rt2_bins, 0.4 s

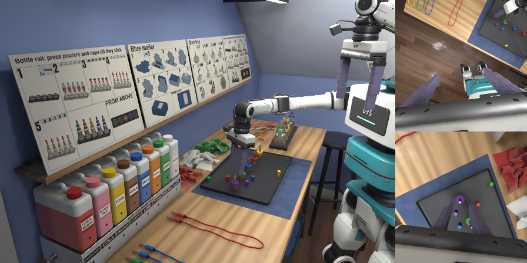R 587 -133 971, 7 3 -100, 38 -92 0, 46. L 331 173 1337, 0 0 -100, 0 -100 0, 128. Base. Camera 886 967 1548, -11 -93 -34, -99 12 0

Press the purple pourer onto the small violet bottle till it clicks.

0 132 133 114 129 128 130 164 128 128 128 128 128 128 0 128 128 128
